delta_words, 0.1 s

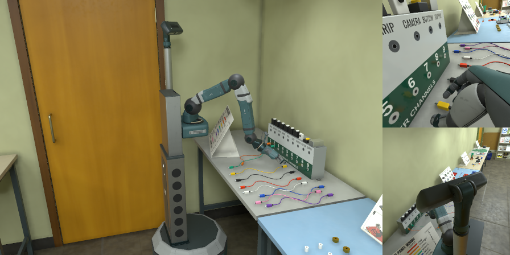R 533 773 1738, 69 67 26, 29 8 -95, 22, tips 15 21 125, 15 72 125, 7 44 74. Base. Camera 812, -1 30 95, 100 3 0

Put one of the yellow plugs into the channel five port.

R right 1 down 2 near 2 tipaway 0 close 1t500503500i500498500m500500500 B500500500
